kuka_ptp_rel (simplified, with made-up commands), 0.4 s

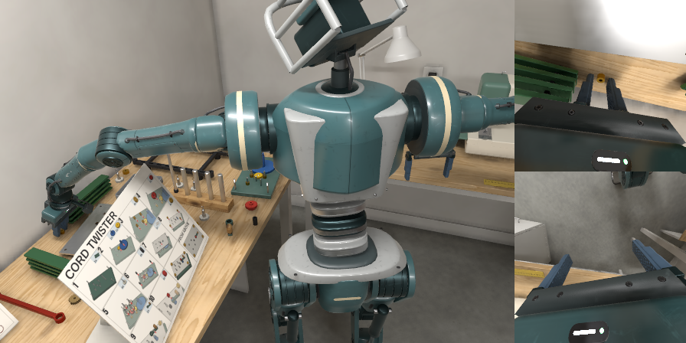R joints 71 88 -97 135 -110 72 -130, 273 -332 94, 0 0 -100, 0 100 0, 110. L joints 56 82 -117 37 137 -33 13, 230 837 16, 12 35 -93, -94 33 0, 25. Torso joints 428. Base. Camera -817 171 869, 84 2 -55, -3 -100 -7

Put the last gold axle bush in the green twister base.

L: PTP_REL {A1 0.38, A2 -0.02, A3 -0.19, A4 0.19, A5 -0.79, A6 -0.01, A7 1.16}
L: GRIP(18.0)
